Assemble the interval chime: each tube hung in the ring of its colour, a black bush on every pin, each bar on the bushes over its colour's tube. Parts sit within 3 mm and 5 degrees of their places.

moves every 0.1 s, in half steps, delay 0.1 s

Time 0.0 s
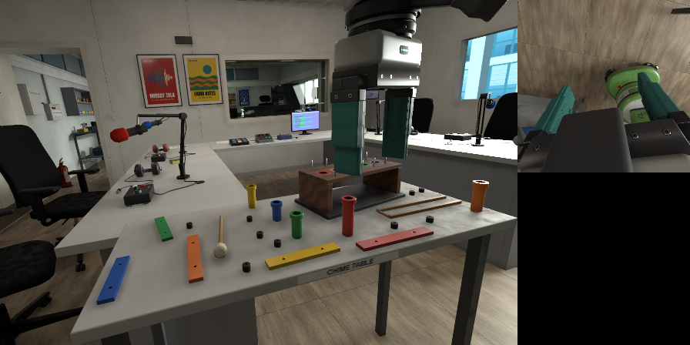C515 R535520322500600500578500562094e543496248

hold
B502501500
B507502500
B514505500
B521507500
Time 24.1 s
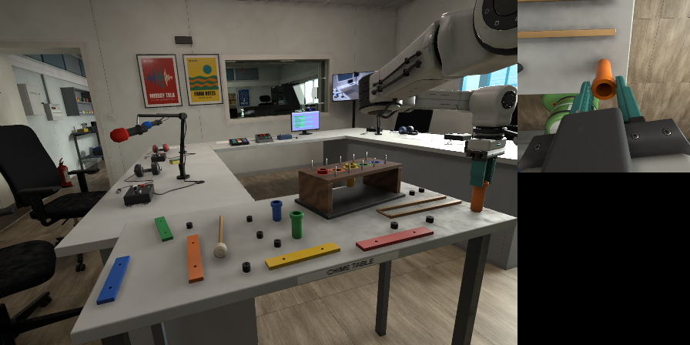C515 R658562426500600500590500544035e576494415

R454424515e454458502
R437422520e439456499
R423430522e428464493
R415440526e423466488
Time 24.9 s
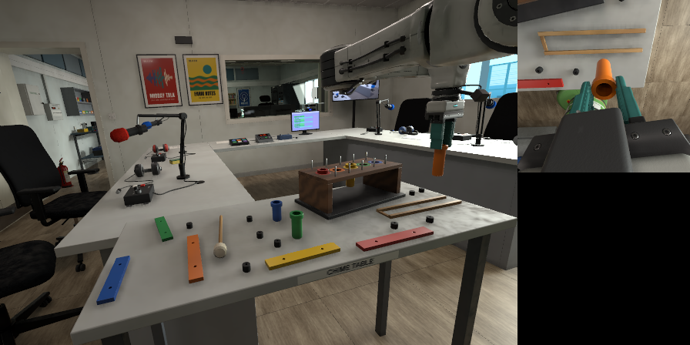C515 R630537434500600500590500544035e551481411

R404464530
R402466530
R402468530
R402470530e440484462
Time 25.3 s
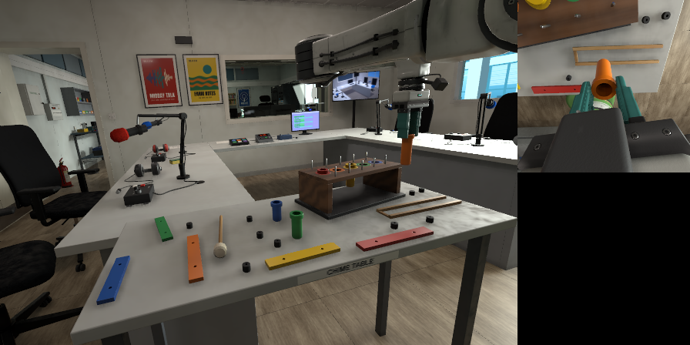C515 R609529441500600500590500544035e535477404

R402474530e446484463
R400478531e448486461
R398486531e457490465
R400496533e461496466
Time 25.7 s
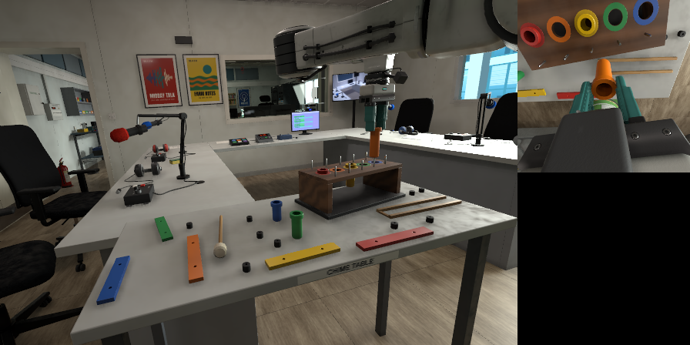C515 R584523448500600500590500544035e521474394

R406510529
R423530522
R448542516
R473540509
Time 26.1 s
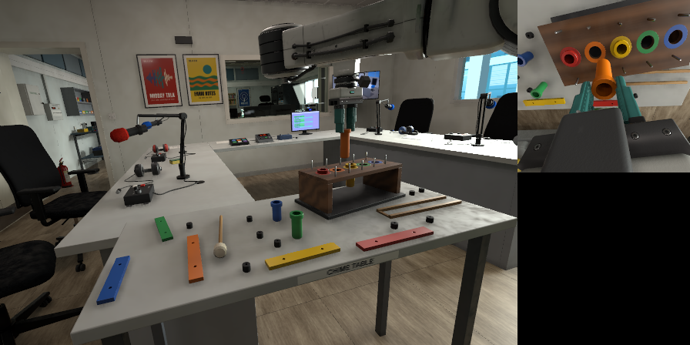C515 R566527453500600499590500544035e515477389

R489528504
R498514500
hold
hold
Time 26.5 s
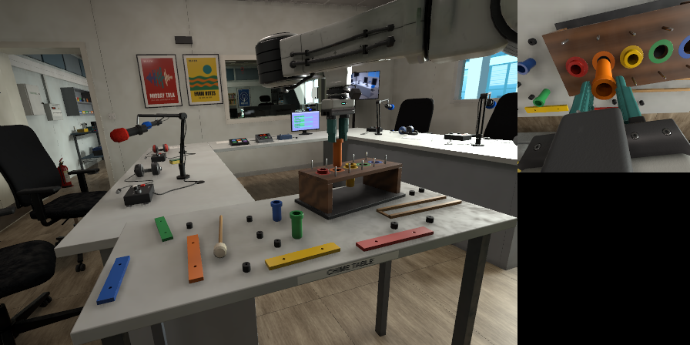C515 R564532454500600500590500544035e515480388

R502506500
R502512500
R500520500
R500524500
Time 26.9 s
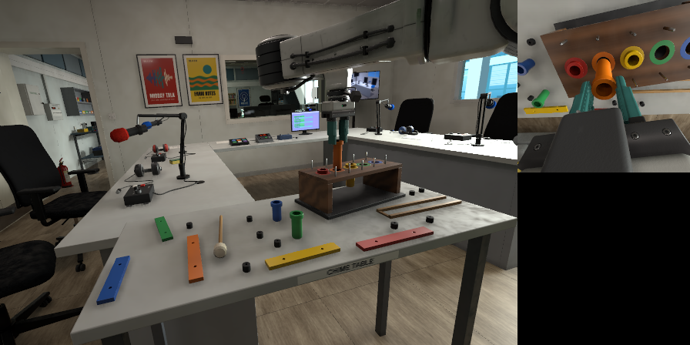C515 R564535454500600500590500544035e515481388

R500534500e500514498
R502544500e500516498
R500556498
R500562498
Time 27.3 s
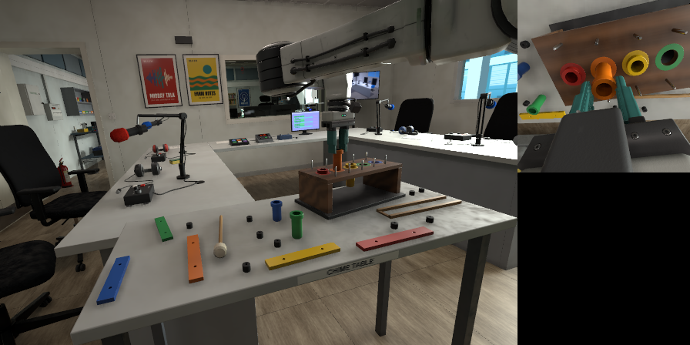C515 R564544454500600500590500544035e515486388

R500552500
R502540500
R502526500
R500518500500500500515
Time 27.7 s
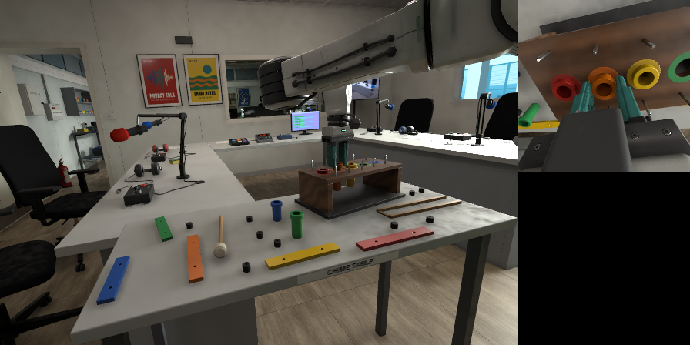C515 R564554454500600500590500544035e515491388

R500510500
R500504500
hold
hold
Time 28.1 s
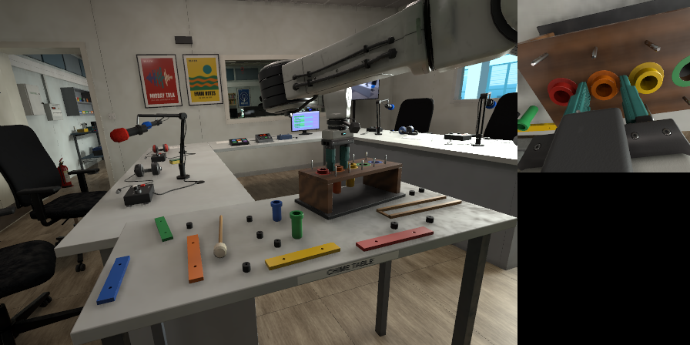C515 R564555454500600500590500544050e516492388

hold
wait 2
R497482494
R492462487e486474490
R476450470e468468471
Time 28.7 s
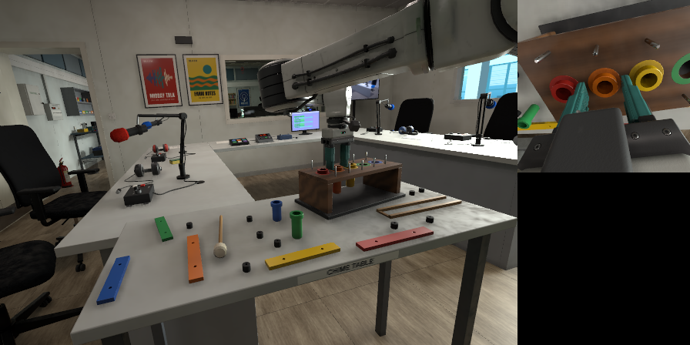C515 R563551453500600500590500544050e514490387

R460450448e455470453
R447464430
R439480424500500500500
R437494420
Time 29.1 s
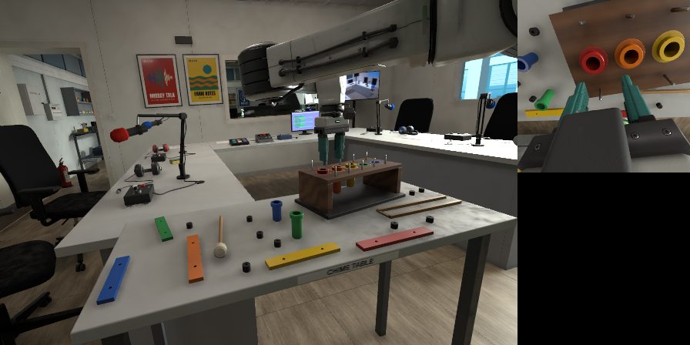C515 R554544442500600500590500544050e506486378

R436504418e451502409
R437510420e457500408
R437514420e462504405
R437520420e467510400
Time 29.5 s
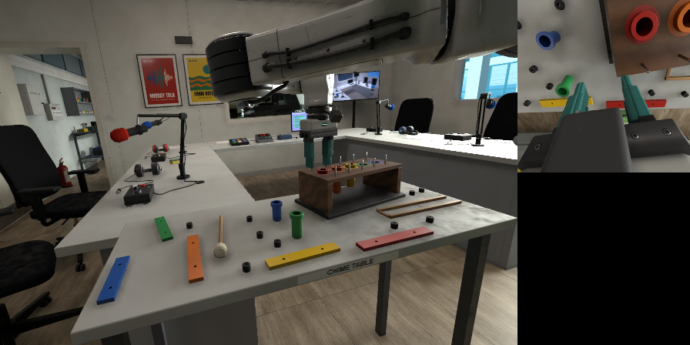C515 R538546422500600500590500544050e493487353

R439524422e476514403
R442532427e483516406
R447542432e490518414
R458548447
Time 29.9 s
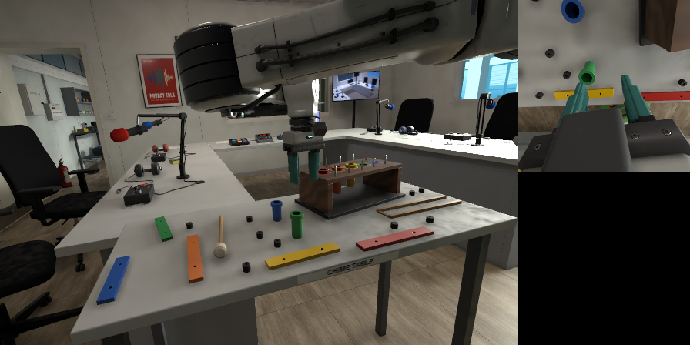C515 R527551408500600500590500544050e490489336

R473550464
R487540482
R495526493
R500514498
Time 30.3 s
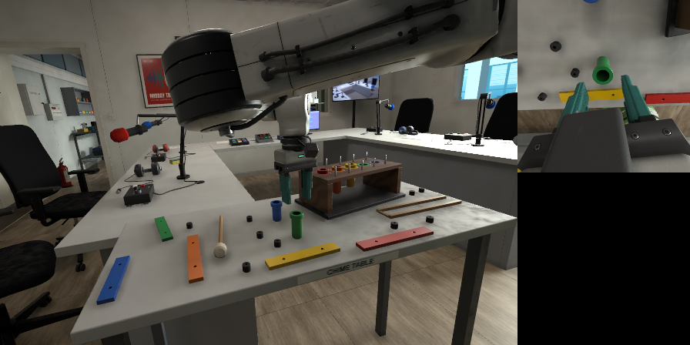C515 R522562401500600500590500544050e490495325

R500504500
hold
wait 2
R500514500
R500528500
